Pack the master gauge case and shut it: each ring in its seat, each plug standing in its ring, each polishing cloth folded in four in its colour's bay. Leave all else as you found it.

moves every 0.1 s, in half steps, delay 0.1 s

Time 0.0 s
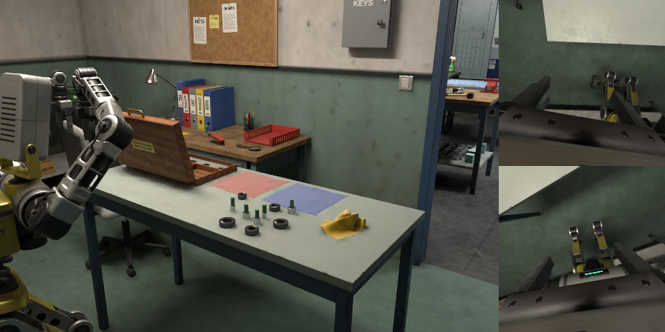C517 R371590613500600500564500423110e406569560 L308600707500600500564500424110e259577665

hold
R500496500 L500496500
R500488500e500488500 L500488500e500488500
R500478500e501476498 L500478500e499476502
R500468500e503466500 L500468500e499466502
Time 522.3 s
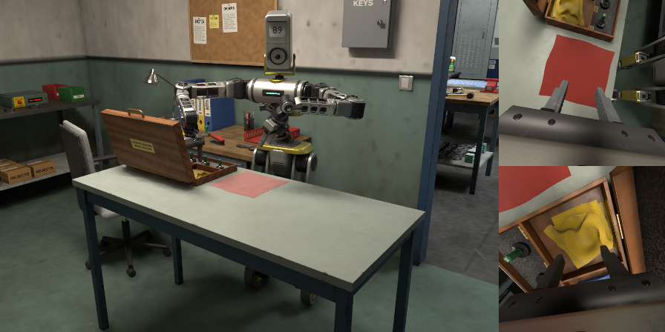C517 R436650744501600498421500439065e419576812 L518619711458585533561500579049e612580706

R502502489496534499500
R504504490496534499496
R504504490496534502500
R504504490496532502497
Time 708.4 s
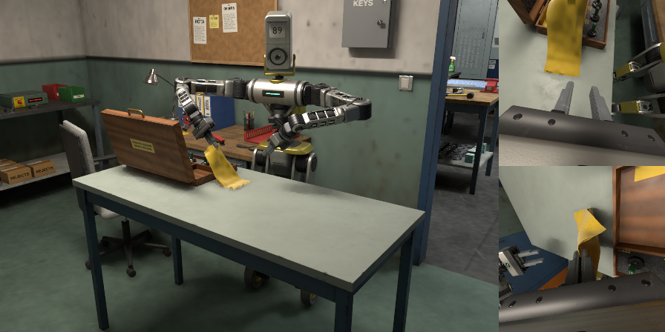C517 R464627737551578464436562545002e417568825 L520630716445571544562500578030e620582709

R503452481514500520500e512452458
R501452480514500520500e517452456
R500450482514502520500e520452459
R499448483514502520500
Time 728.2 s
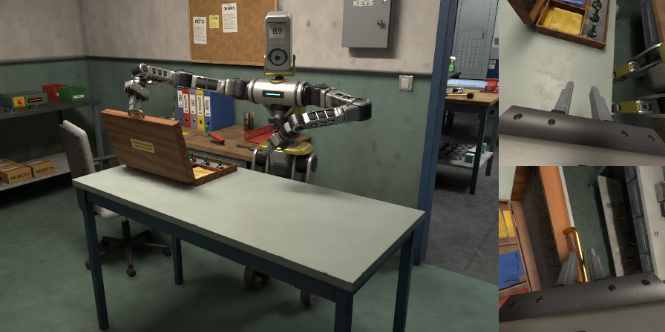C517 R375586731497576435449443436021e418562824 L520630716445571544562500578030e620582709

hold
hold
R500502503500500500493
R500502506
hold
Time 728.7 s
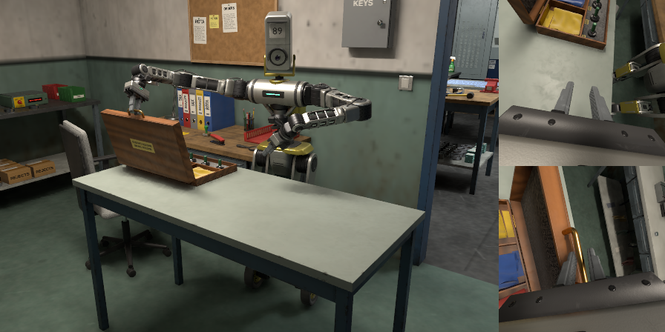C517 R375587731497576435449443436014e418562824 L520630715445571544562500578030e620582709

R500500503502500501495
R500500500
R500500500500500500497
hold
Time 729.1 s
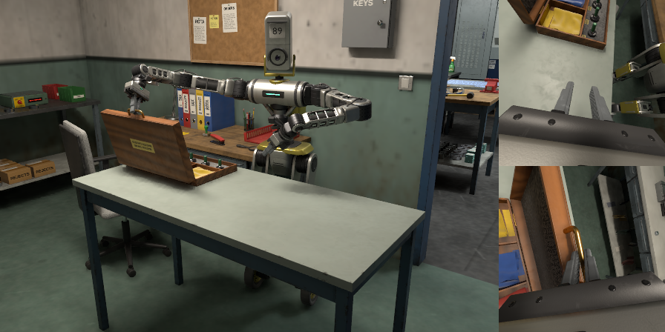C517 R375587732496576435449443436010e418562824 L520630716445571544562500578030e620582709

R500500500500500500497
R500500500500500500497
R500500500502498501497
R500500500502498501497
hold
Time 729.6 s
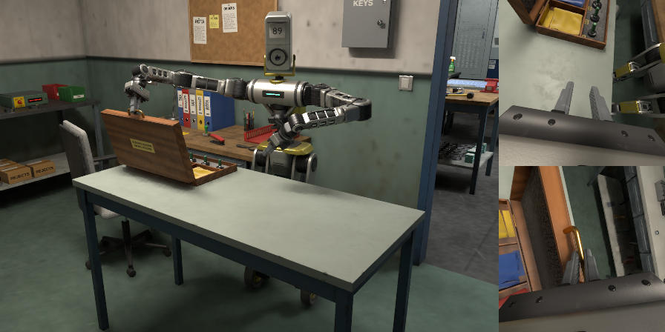C517 R375587732496576435448443436010e418562824 L520630716445571544562500578030e620582709

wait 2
R506496508503498500500e500490506
R514494517505498497500
R521492528510498495500
R525492535512498492500
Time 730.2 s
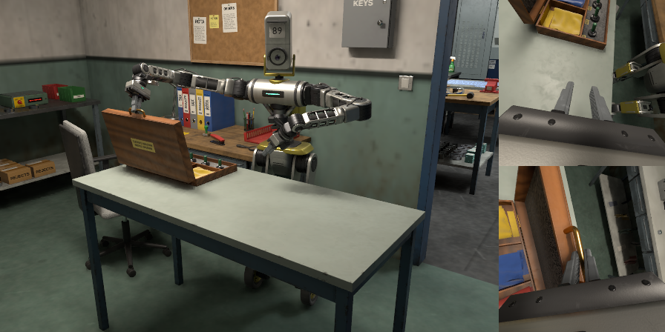C517 R378585735498578437447446434010e418561827 L520630715445571544562500578030e620582709

R529492540513498490500
R532492543513498490500
R530496542515498492500
R530498542515498492500
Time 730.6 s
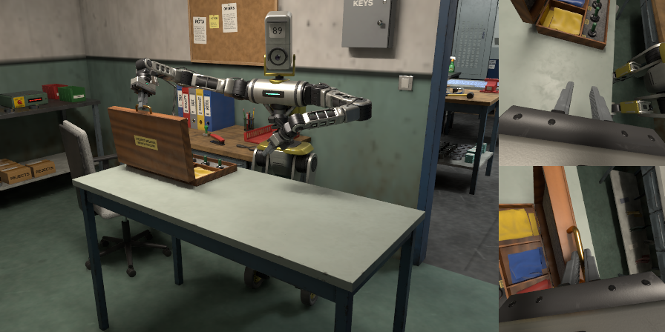C517 R384583743504583445444456430010e418560832 L520630715445571544562500578030e620582709

R530500542515498492497
R532500543515498489500
R532502543515498489497e503494521
R532504543513498490500
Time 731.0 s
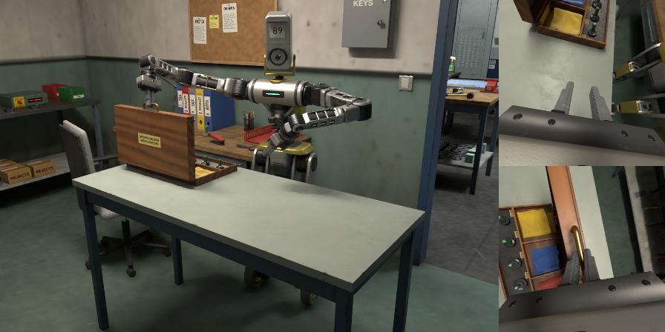C517 R390583751510587452441466427010e418560836 L520630715445571544562500578030e620582709

R533506544512498492497
R533508544511498494500
R527508539510498495497
R522508535510498495500
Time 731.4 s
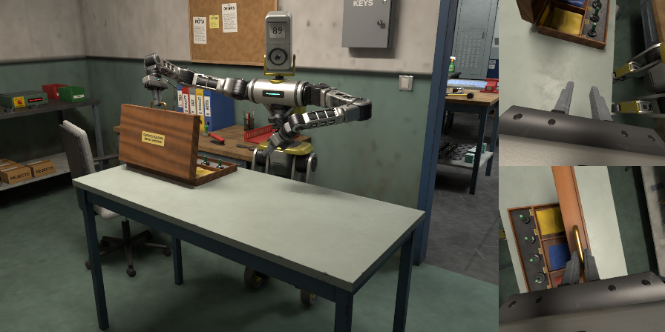C517 R399584761516590459439476424010e419562844 L520630715445571544562500578030e620582709

R518508528507498495500
R513508522505498497500
R507506514
hold
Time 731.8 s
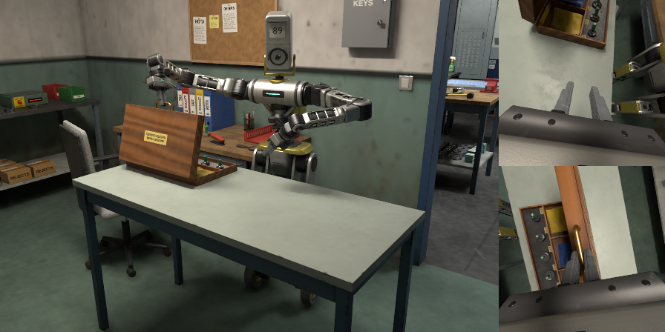C517 R402585765518591462439480423010e419563846 L521630715445571544562500578030e620582709

hold
hold
R503502508504500498492
R511504520508500497500
R519506530508498494500
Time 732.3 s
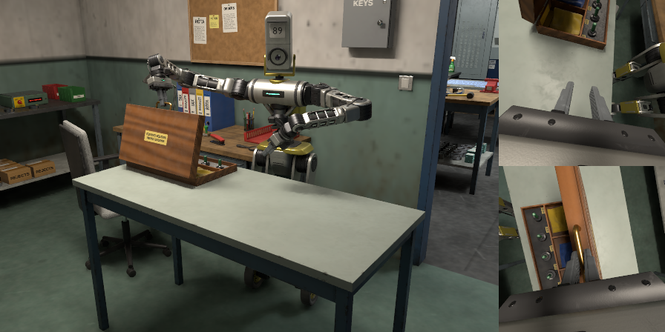C517 R403585767519591464439483423010e419564848 L520630715445571544562500578030e620582709

R524508537508498494500
R527512542508500494500
R529516546511500494500
R530520547512498492500
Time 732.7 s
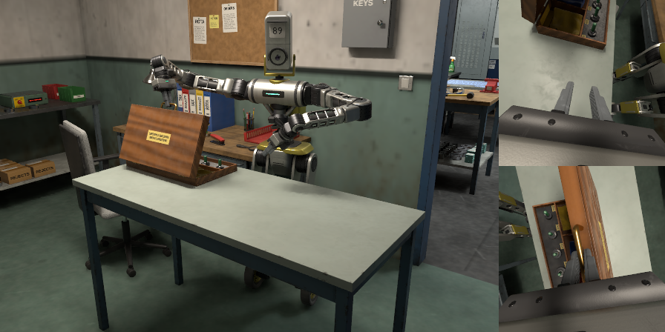C517 R409588775523592470438490422010e420567853 L520630715445571544562500578030e620582709

R531522550509498492500
R528524548507500495500
R523526544505500497500
R524528542505500497500
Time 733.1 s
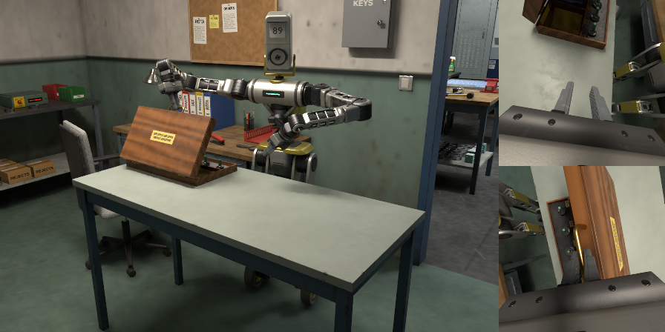C517 R416593783528593475438497422010e422571859 L521630715445571544562500578030e620582709

R524532542505500497500
R526536541
R527538539504500498500
R524540539505500497500e522532530
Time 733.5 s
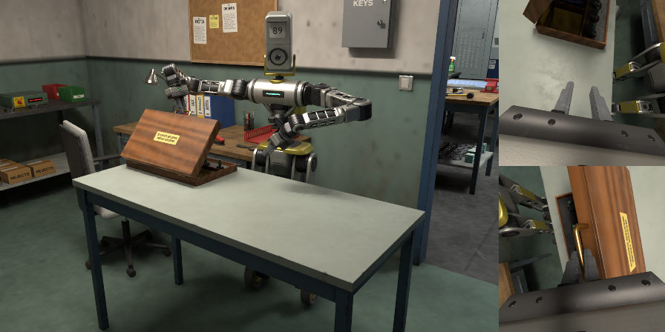C517 R423600791530593477438500421010e426577867 L521630715445571544562500578030e620582709

R520538538
R515536532503500497500
R512532529
R508526525503500500500
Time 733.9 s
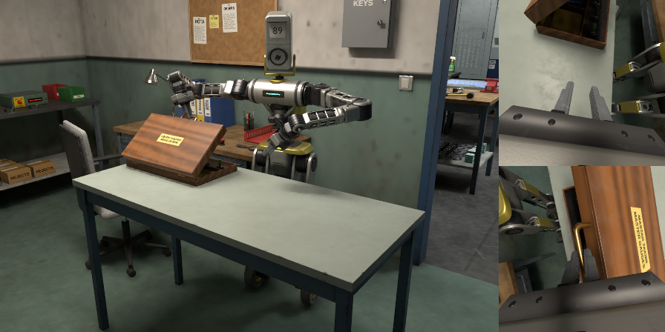C517 R428608799532593480438504421010e431583874 L521630715445571544562500578030e620582709

R504520520503500500500
R500508513
hold
R493498505
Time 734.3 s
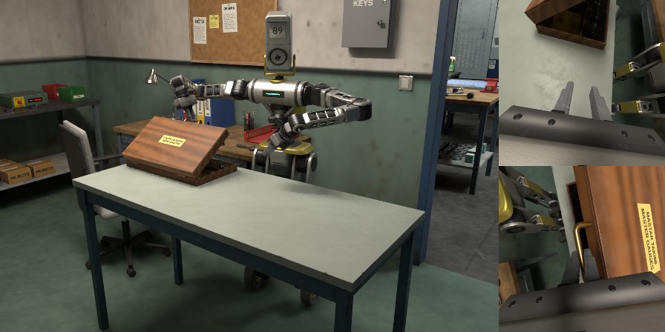C517 R431613802533592481439505421010e434586878 L520630715445571544562500578030e620582709

hold
R495500506
R499510507503502500500
R505520512
R508528515503502500500
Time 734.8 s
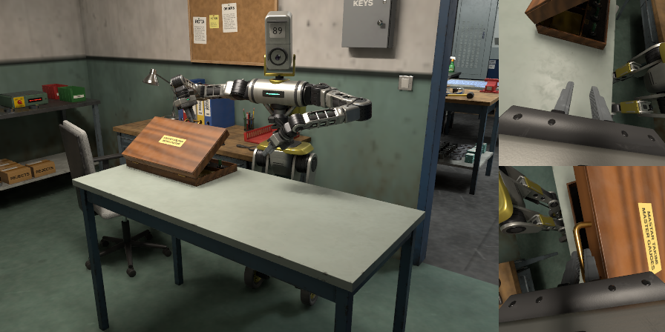C517 R432615803533593482438506422010e435586879 L520630715445571544562500578030e620582709

R508534518
R510538516
R510542516499502502500
R507544517e530522523
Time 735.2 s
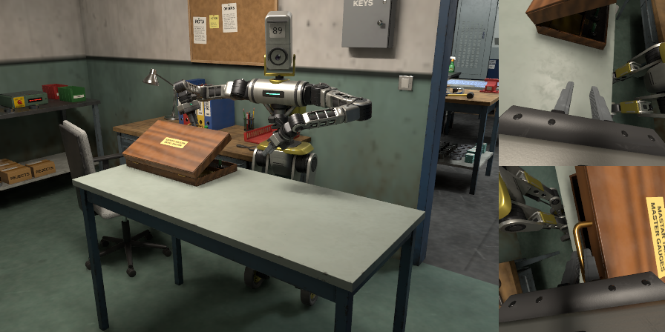C517 R435622807533593483438507422010e440589884 L520630716445571544562500578030e620582709

R507544517497502503500
R505544515
R504548514499502502500
R504548514497502500500
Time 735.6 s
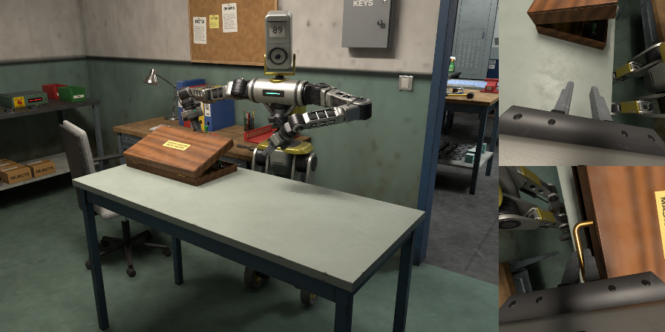C517 R438632811532593481438505421010e446592888 L521630716445571544562500578030e620581709

R502548513496502502500e527514518
R502548513497502503500e524514515
R501548511e521508513
R499544510499502502500
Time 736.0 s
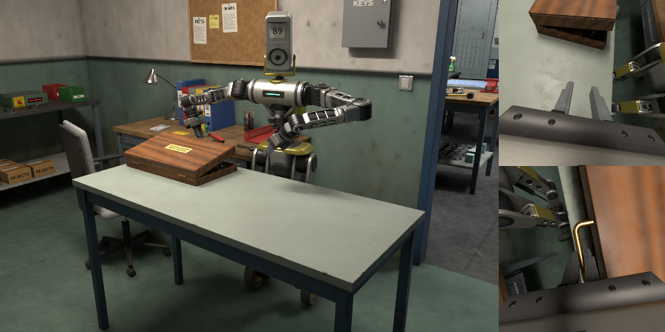C517 R440643813531593479438503421010e451595891 L520630715445571544562500578030e620582709

R499540507499502502500
R499532504
R497522503499502502500
R497510503
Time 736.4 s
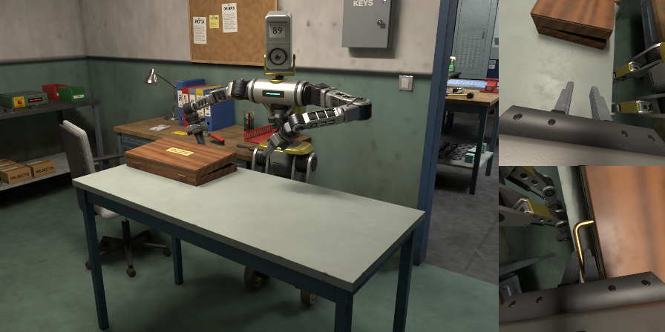C517 R441651814530593479438502421010e453595892 L520630715445571544562500578030e620582709

hold
hold
hold
R497502500499502502500
R497508497
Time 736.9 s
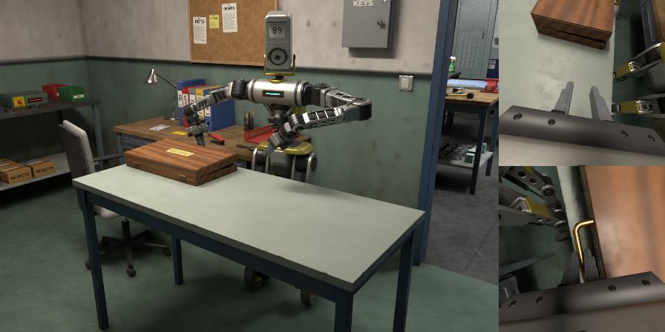C517 R441652814530593478438501421010e454595893 L520630715445571544562500578030e620582709

R497510497499504502500
R497508497e504508501
R497506497
R497504497
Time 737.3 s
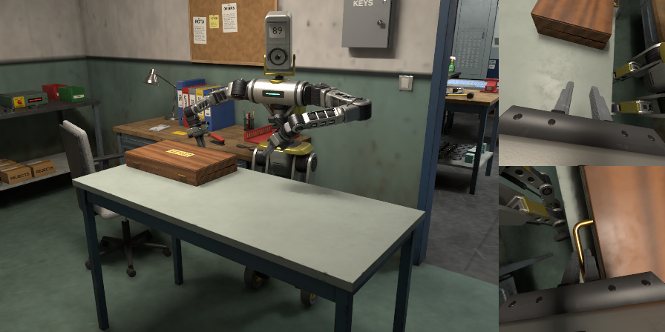C517 R441655815529593477438500422010e454596893 L520630716445571544562500578030e620582709

R497504497
R497506497
R497506497
R497504497
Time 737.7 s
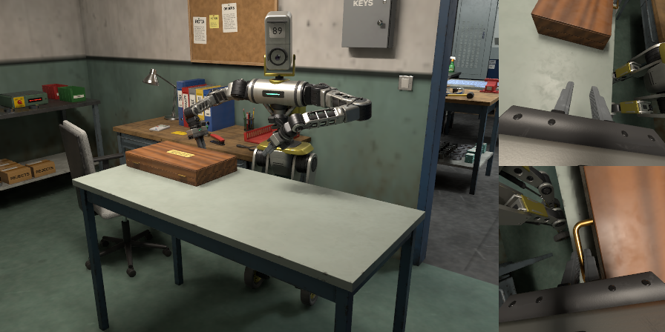C517 R441656815529593477438500422010e454596893 L520630716445571544562500578030e620582709

R497506497
R497508497
R498500499500500500500
R498500499500502500500
hold
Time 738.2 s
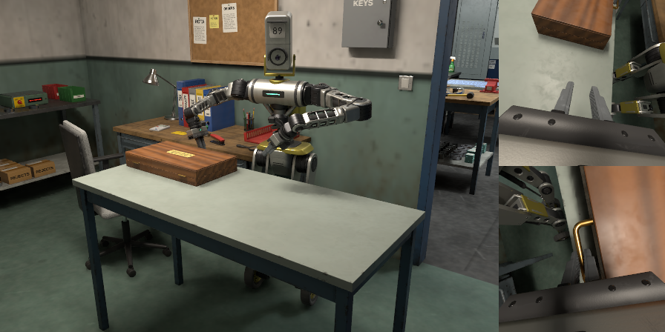C517 R441656815529593477438500422010e454595893 L520630716445571544562500578030e620582709

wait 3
R497500497500502500514
R497500497500502500508
hold
hold
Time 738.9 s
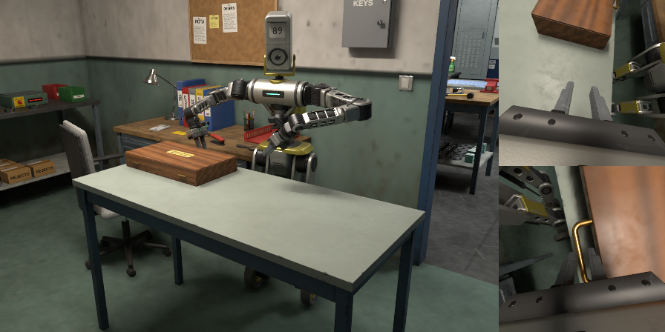C517 R441656814529593477438500422018e453595892 L520630715445571544562500578030e620582709

hold
hold
R499498502 L500498500500500500512
R493484505 L501494498
R491470508 L505490497500500500519
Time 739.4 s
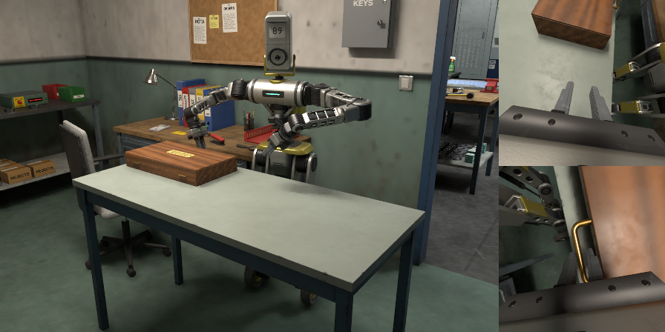C517 R440655815529593477437500422018e454595893 L520630715445571544562500578043e620582709

R488458511 L510488495
R482448508500500500512e506502502 L513486498500500500511
R476444503e497504497 L511484499
R470442501498500499534e485498493 L511484499500500500512
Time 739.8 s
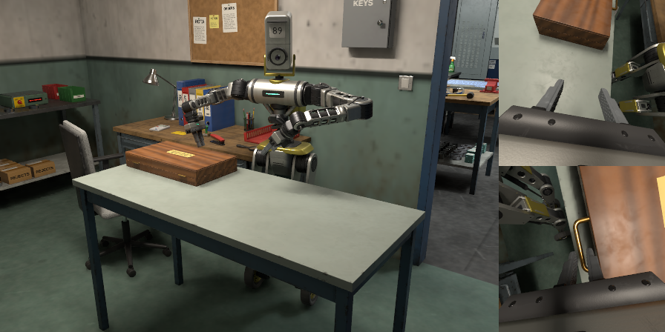C517 R437645816529593477437500422030e454595893 L523627715445571544562500578065e622580710

R466442500e479494490 L511484499
R466442500500500500522e476492488 L513484498500500500511
R465444501e475492486 L514484496
R465446501500500500523 L514486496500500500512
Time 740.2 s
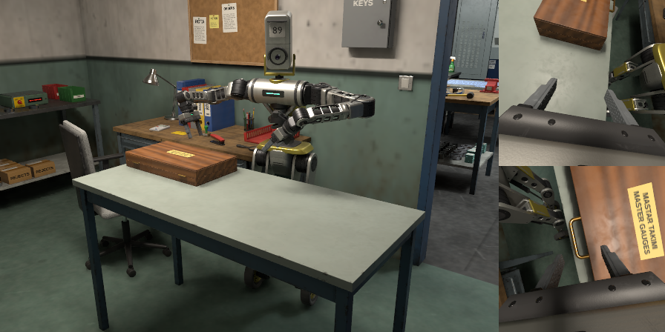C517 R430632817529593476437500422076e449593890 L525623714445571544562500578087e625579712

R470452501 L511486496
R476460500500500500511 L510488498500500500511
R482470500e485480495 L508492499
R487478500e491480498 L506494500
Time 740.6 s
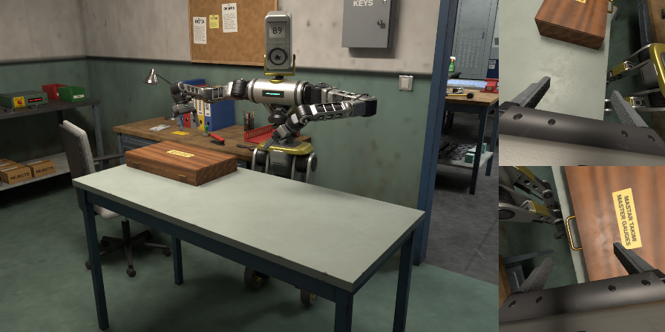C517 R423622817529593476437499422110e445590888 L528621714445571544562500578110e627579713

Re496490499
R498498499
hold
hold
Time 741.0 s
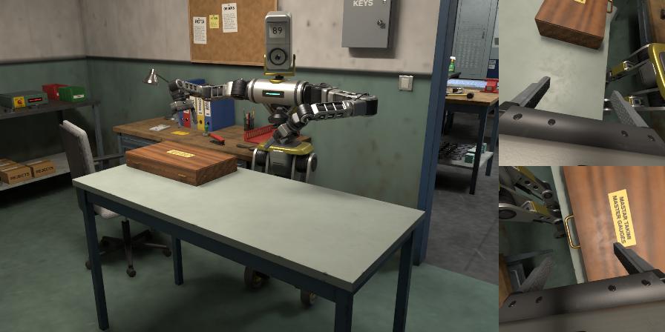C517 R422620817529593476437500422110e444589888 L528620714445571544562500578110e627578713

hold
hold
hold
hold
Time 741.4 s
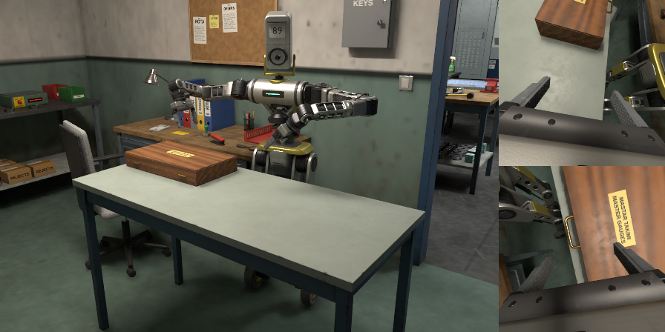C517 R422620817529593476437500422110e444589888 L528620714445571544562500578110e627578713

hold
hold
hold
hold
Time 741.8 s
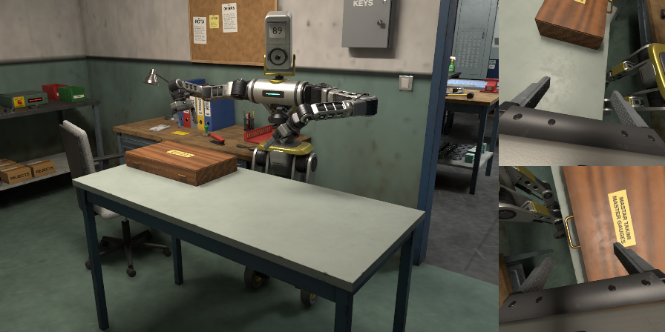C517 R422620817529593476437500422110e444589888 L528620714445571544562500578110e627578713

done
